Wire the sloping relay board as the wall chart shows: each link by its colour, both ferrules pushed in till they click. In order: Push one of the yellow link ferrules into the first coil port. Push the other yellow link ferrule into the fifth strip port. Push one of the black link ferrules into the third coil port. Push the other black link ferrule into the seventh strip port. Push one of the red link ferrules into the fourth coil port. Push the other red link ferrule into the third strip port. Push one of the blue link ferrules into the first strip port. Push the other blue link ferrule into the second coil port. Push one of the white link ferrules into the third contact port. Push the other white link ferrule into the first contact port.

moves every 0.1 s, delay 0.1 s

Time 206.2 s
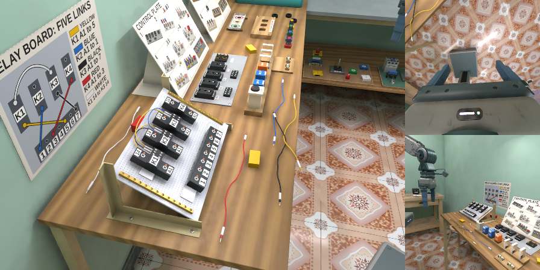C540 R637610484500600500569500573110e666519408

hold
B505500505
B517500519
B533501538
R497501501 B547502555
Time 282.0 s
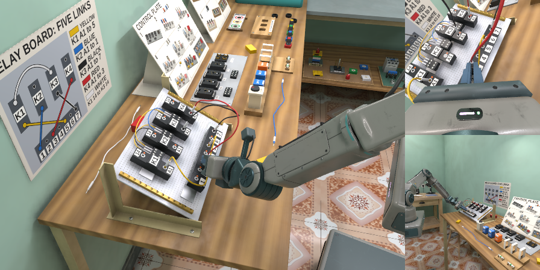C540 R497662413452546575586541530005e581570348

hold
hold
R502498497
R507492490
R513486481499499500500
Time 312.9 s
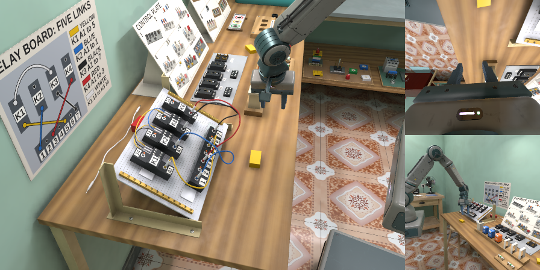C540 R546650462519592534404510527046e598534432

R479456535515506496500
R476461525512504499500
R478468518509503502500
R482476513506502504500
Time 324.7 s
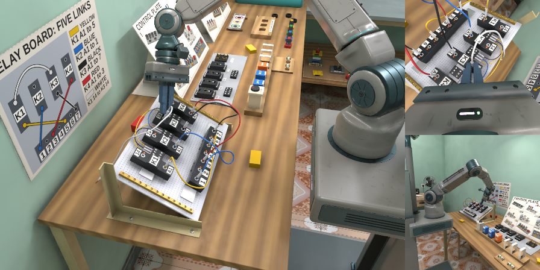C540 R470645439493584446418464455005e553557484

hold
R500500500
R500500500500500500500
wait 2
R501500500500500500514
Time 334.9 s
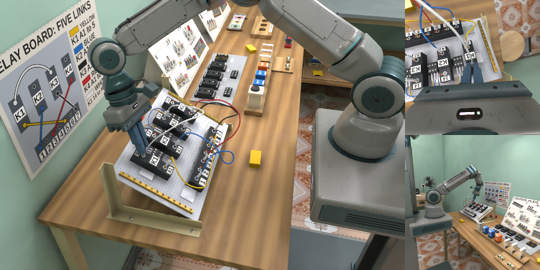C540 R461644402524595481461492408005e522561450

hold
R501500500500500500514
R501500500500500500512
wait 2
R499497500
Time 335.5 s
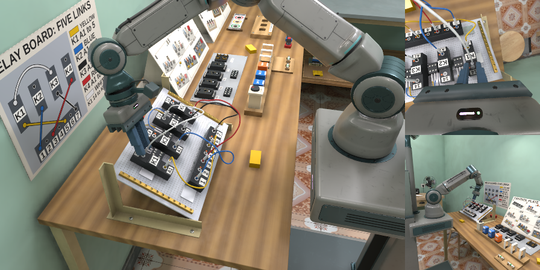C540 R461645402524595482461492408017e522561450

R498488501
R497478502500500501500
R495468505502501504500
R493460508504501507500
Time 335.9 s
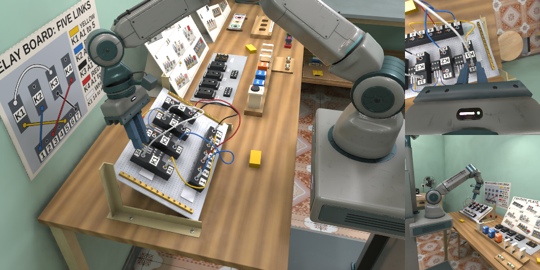C540 R460640402524595481461492408017e523560449

R492453508505502510500
R495449506504502510500
R507450502501502503500
R519455498497500496533
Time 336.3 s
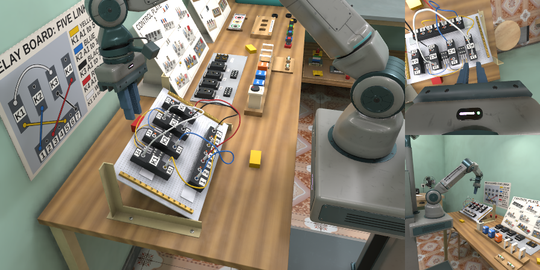C540 R458618405510599487460492409017e531549447

R523463497497499493500
R522469497498498494500
R518477497500498497500
R513484497501498499500
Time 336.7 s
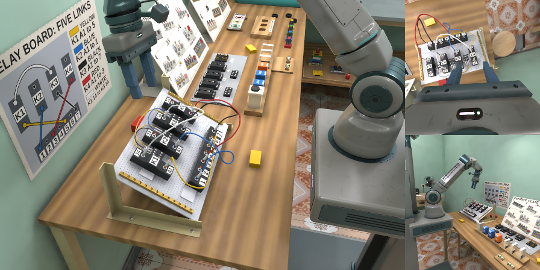C540 R466605404518597484460492409050e537543446

R507491499
hold
hold
R500500500
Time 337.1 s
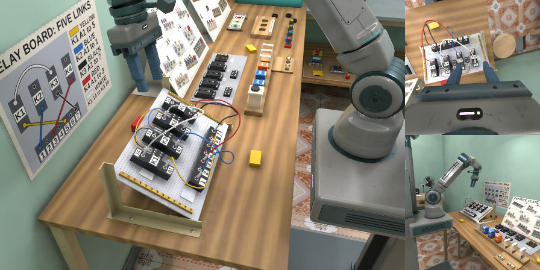C540 R469600404519597485462493408050e540540446

hold
hold
hold
hold
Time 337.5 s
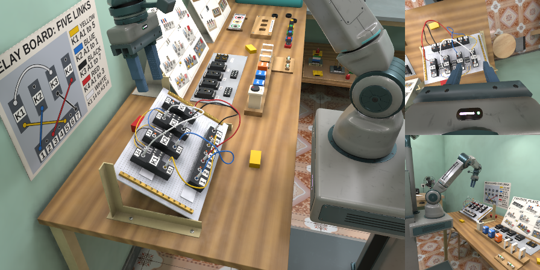C540 R469600404519597485462493408050e540540446

hold
hold
hold
hold
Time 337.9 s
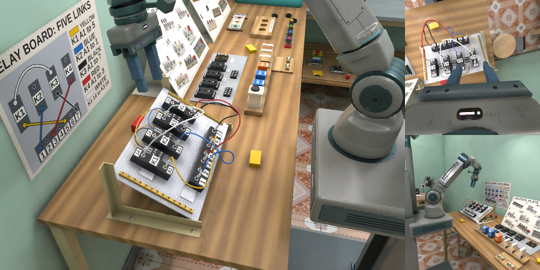C540 R469600404519597485462493408050e540540446

done
